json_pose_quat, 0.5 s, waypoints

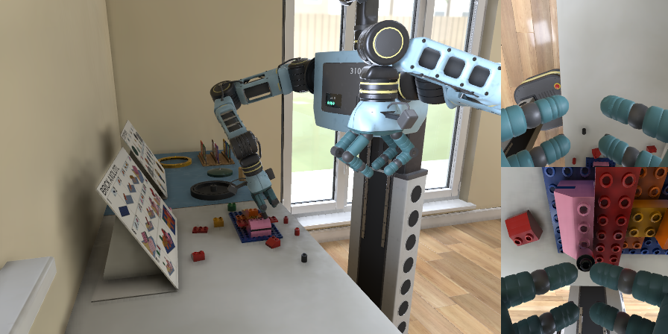R 303 -115 77, -31 15 -94, -36 -93 -3, 8, tips 19 -12 109, 19 12 109, -19 12 109, -19 -12 109. L 423 339 318, 0 1 -100, 94 -34 0, 22, tips 19 19 109, 19 -19 109, -19 -19 109, -19 19 109. Base. Camera 941 733 511, -54 -80 -27, -83 56 -1
{"right": {"position": [0.303, -0.115, 0.077], "rotation": [0.048, -0.969, 0.175, 0.168], "gripper": 0.008, "thumb": [0.019, -0.012, 0.109], "index": [0.019, 0.012, 0.109], "middle": [-0.019, 0.012, 0.109], "ring": [-0.019, -0.012, 0.109]}, "left": {"position": [0.423, 0.339, 0.318], "rotation": [0.002, -0.818, -0.576, -0.002], "gripper": 0.022, "thumb": [0.019, 0.019, 0.109], "index": [0.019, -0.019, 0.109], "middle": [-0.019, -0.019, 0.109], "ring": [-0.019, 0.019, 0.109]}, "base": [0.000, 0.000, 0.000]}

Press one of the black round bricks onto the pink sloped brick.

{"right": {"position": [0.302, -0.115, 0.073], "rotation": [0.048, -0.969, 0.176, 0.167], "gripper": 0.000, "thumb": [0.019, -0.007, 0.109], "index": [0.019, 0.007, 0.109], "middle": [-0.019, 0.007, 0.110], "ring": [-0.019, -0.007, 0.110]}}
